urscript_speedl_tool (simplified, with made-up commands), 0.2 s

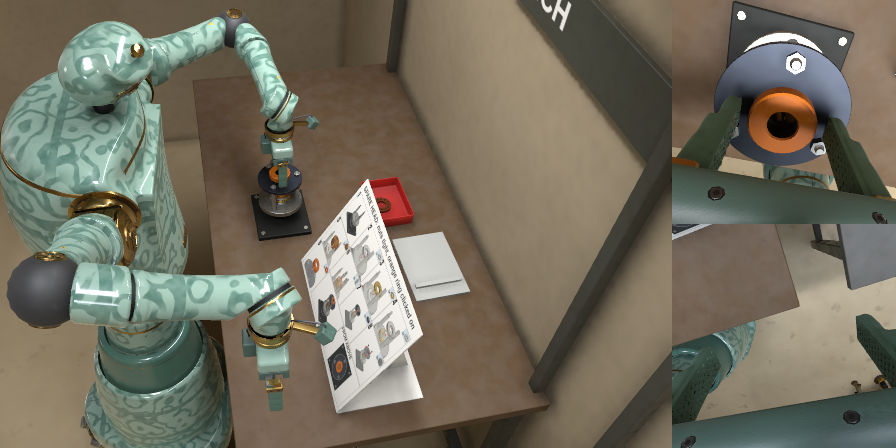R -59 971 543, 1 100 0, 13 0 -99, 110. L -87 1126 1186, -1 100 0, 21 0 -98, 67. Base. Camera 1290, 3 74 67, 100 -5 0

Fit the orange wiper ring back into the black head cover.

right: speedl(in_tool([0.000, 0.000, 0.000, 0.00, 0.00, 0.00]), a=5)
right: rq_move(0)
left: speedl(in_tool([-0.002, -0.003, -0.062, 0.00, 0.00, 0.00]), a=5)
left: rq_move(100)
set_base([0.000, 0.000, 0.00])
